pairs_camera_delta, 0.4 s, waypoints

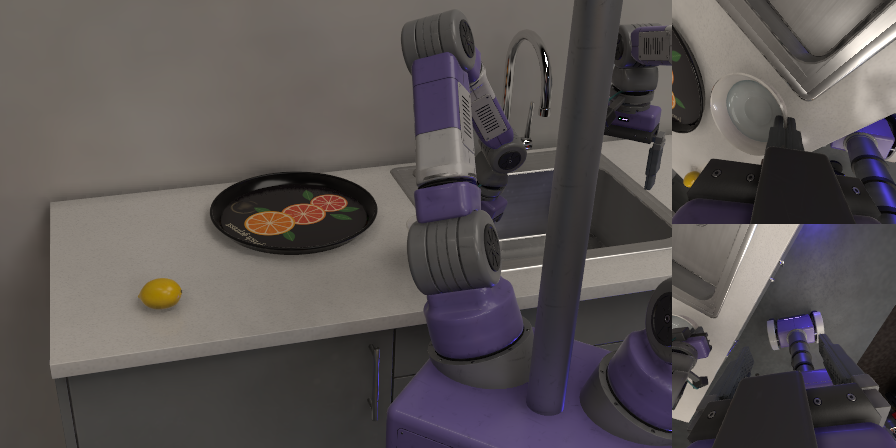R 476 -85 1629, 0 88 48, 86 24 -45, 94. L 235 28 1840, -25 73 64, 71 59 -39, 5. Camera 984, 0 -88 -48

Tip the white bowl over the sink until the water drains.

R: position x=+0 y=+0 z=+0 | L: position x=+53 y=-26 z=+41 rotation rx=+0.3 ry=+5.7 rz=+2.8 grip=-4
